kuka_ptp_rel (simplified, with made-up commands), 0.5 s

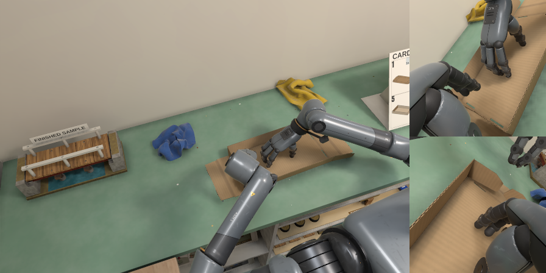R joints 36 33 -40 105 69 -73 -31, 521 -3 18, 1 2 -100, 8 100 2, 84, tips 17 -1 125, 28 99 125, 6 99 126, -17 99 121. L joints 10 64 -19 143 51 -73 27, 456 167 113, 0 1 -100, -84 54 1, 96, tips 17 13 122, 29 -102 125, 6 -107 125, -18 -107 121. Torso joints 655. Camera -50 464 1027, 60 -19 -77, -38 -92 -7

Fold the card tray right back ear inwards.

R: PTP_REL {A1 0.15, A2 -0.06, A3 0.09, A4 -0.72, A5 0.51, A6 -0.10, A7 -0.43}
R: GRIP(83.8)
R: SET_thumb({thumb_x 0.3, thumb_y -4.8, thumb_z -0.5})
L: PTP_REL {A1 0.36, A2 -0.23, A3 -0.51, A4 -0.26, A5 -0.41, A6 -0.11, A7 0.30}
L: SET_thumb({thumb_x 0.1, thumb_y -1.1, thumb_z 0.5})
L: SET_index({index_x -0.5, index_y 3.2, index_z 0.7})
L: SET_middle({middle_x 0.0, middle_y 1.6, middle_z 0.0})
L: SET_ring({ring_x -0.2, ring_y 1.6, ring_z 0.0})
